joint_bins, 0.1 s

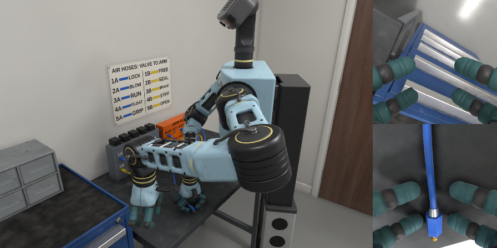R joints 42 9 -103 96 40 -79 -119, 233 43 812, 0 0 -100, -81 -58 0, 25, tips 19 -20 108, 19 21 108, -19 20 108, -19 -20 108. L joints 75 104 -91 136 81 -76 -56, 294 372 1030, 0 -1 -100, -1 100 -1, 33, tips 19 25 110, 19 -25 110, -19 -25 110, -19 25 109. Torso joints 832. Base. Camera 84 919 1549, 17 -91 -37, -99 -17 -2

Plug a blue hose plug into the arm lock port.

128 128 128 128 128 128 128 38 128 128 128 128 128 128 128 128 128 128 128 128 128 128 128 128 128 128 128 77 128 128 128 128 128 128 128 128 128 128 128 128 128 128 128 128
